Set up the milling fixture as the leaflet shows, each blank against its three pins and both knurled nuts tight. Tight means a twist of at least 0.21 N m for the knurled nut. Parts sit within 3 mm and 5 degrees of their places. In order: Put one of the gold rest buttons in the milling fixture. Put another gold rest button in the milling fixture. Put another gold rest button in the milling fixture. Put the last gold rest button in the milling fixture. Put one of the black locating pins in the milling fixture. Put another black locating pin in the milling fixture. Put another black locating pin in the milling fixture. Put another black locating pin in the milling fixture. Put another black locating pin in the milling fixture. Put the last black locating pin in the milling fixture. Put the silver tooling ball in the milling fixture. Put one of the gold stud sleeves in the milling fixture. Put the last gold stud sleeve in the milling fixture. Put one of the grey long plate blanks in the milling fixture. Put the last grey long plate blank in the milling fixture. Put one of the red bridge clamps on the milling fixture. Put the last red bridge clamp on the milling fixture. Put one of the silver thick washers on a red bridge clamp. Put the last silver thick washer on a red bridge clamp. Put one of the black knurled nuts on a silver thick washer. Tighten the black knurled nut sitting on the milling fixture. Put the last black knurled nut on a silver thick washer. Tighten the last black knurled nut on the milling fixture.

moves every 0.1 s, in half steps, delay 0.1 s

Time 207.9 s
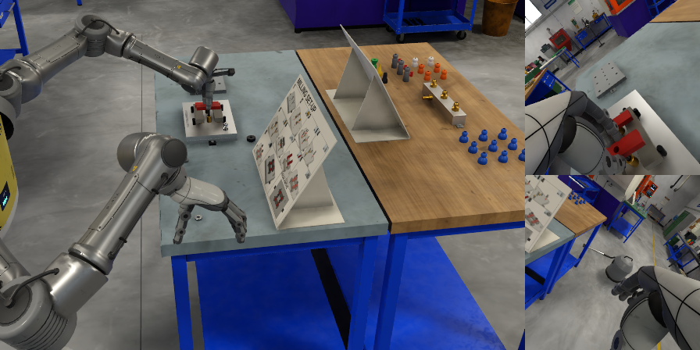C532 R472690499500600500599500516104t509490633i525612635m507613635r489613631e410671422 L453732729500600504517504402017t516468634i525435636m507434635r488453560e370660699

Lt500485496
Lt500486496
Lt500486496
Lt500485496
L498498499t500485496
L498506499t500485496
L498514499t500486496
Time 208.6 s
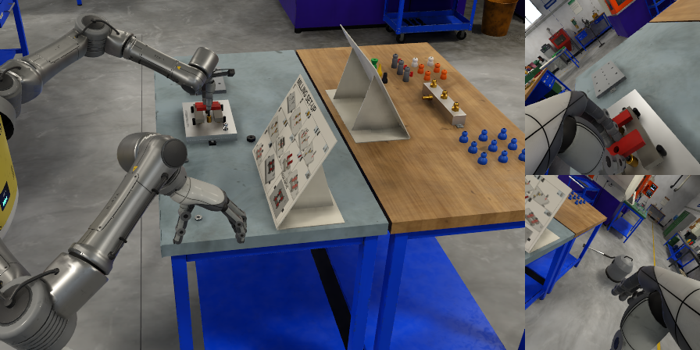C532 R472690499500600500599500516104t509490633i525612635m507613635r489613631e410671422 L453732729500600504517504402017t516468634i525435636m507434635r488453560e370660699

L500518498t500486496
L498518499t500485496
L498514499t500485496
L498508499t500485496
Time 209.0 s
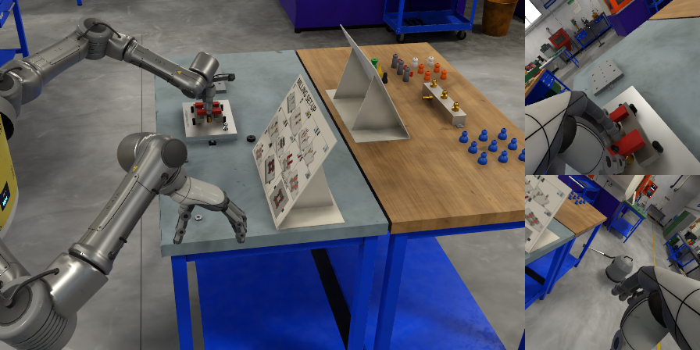C532 R472690499500600500599500516104t509490633i525612635m507613635r489613631e410671422 L453737729500600504517504402017t516468634i525435636m507434635r488453560e370662699

Lt500485496
Lt500485496
Lt500485496
Lt500485496
L498498499t500489497i499506498m499505498
Lt500496499i500502499m500502499
L498500499t500501500i500499500m500499500
